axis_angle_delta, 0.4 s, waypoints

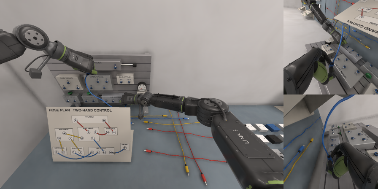R 626 117 982, 64 23 -73, -4 96 26, 3, tips 19 34 106, 19 57 108, 7 45 63, -10 43 56, -21 42 51. L 564 268 1244, 71 18 -68, 1 97 26, 4, tips 17 -32 107, 19 -56 108, 7 -45 63, -10 -43 56, -22 -42 51. Base. Head 0 37. Camera 108 2 1451, 80 0 -60, 0 -100 0

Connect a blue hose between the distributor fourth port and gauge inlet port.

right position: 0.8 -0.1 -0.1; rotation: -0.09 -0.61 -0.78 0.3; gripper: 0.0; thumb: 0.0 1.8 -1.0; index: 0.3 -1.8 -1.1; middle: 0.0 0.0 0.0; ring: -0.1 0.0 0.0; little: 0.0 0.0 0.0
left position: 0.1 0.0 -0.1; rotation: -0.11 0.99 -0.13 0.1; gripper: 0.1; thumb: 0.0 -0.2 -0.2; index: 0.1 0.6 -0.4; middle: 0.0 0.0 0.0; ring: 0.0 0.1 0.1; little: 0.0 0.0 0.0
base: 0.0 0.0 0.0
